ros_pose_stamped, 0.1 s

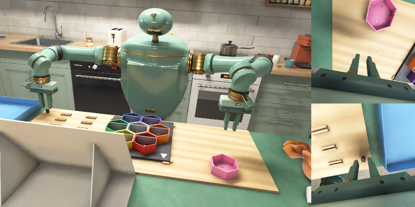R 408 -475 49, 0 -1 -100, 1 -100 1, 27. L 525 359 116, 0 0 -100, 0 -100 0, 22. Base. Camera 1271 144 531, -90 -9 -42, -13 99 6
right_pose: {position: {x: 0.4085, y: -0.4745, z: 0.0486}, orientation: {x: 1.000, y: 0.007, z: 0.002, w: 0.004}}
right_gripper: {position: 0.0269}
left_pose: {position: {x: 0.5250, y: 0.3587, z: 0.1158}, orientation: {x: -1.000, y: -0.002, z: 0.000, w: 0.001}}
left_gripper: {position: 0.0220}
base: {forward: 0.0000, left: 0.0000, turn_left: 0.000}

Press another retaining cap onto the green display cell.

right_pose: {position: {x: 0.4069, y: -0.4756, z: 0.0391}, orientation: {x: 1.000, y: 0.007, z: 0.002, w: 0.004}}
left_pose: {position: {x: 0.5250, y: 0.3588, z: 0.1157}, orientation: {x: -1.000, y: -0.002, z: 0.000, w: 0.001}}
base: {forward: 0.0001, left: 0.0000, turn_left: 0.000}
